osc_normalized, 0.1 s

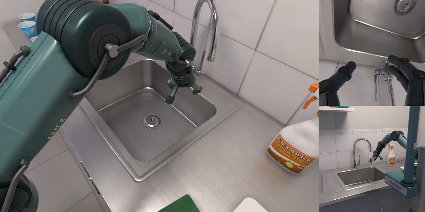R 651 12 1029, 45 21 -87, -40 91 1, 50, tips 0 -32 122, 10 31 123, -10 32 123. Camera 272 -313 1460, 44 53 -72, 78 -63 1

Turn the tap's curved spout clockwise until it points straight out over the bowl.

[0.020, -0.061, 0.128, 0.022, -0.033, 0.024, 0.06, 0.000, 0.000, 0.000, 0.000, 0.000, 0.000, 0.000, 0.000, 0.000]
